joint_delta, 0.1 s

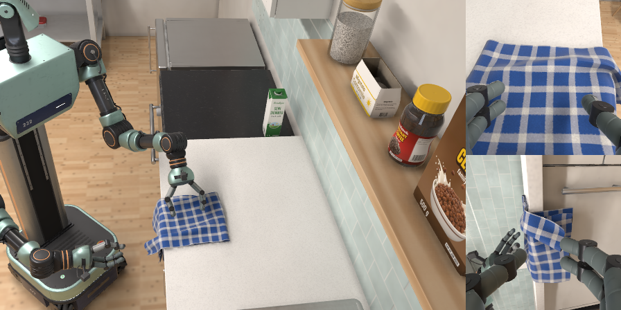R joints 14 14 80 90 -61 100, 617 -142 906, 54 83 -17, -9 -14 -99, 36, tips 0 -27 146, 12 26 146, -12 26 147. L joints 32 -7 88 16 -80 55, 696 105 960, 60 -38 -70, -60 -79 -9, 84, tips 0 51 146, 12 -50 147, -12 -50 147. Torso joints 700. Camera 1348 -702 2194, -38 62 -68, 80 59 9

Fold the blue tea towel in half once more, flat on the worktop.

R500500500500500500501t500501500i500500500m500500500 L488501486501527493501t500500500i500500500m500500500
